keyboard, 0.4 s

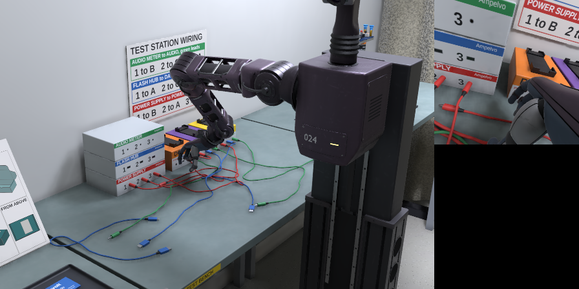R -101 747 1687, -35 90 -25, -58 0 82, 38, tips 13 4 100, 12 73 98, 5 36 62, -8 34 55, -18 33 50. Base. Camera 1642, 0 37 93, 100 -1 0

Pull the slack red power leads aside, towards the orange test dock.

> a4 f7 w3 x23 thumb 2 15 -3 index 2 -14 -1 middle 0 0 1
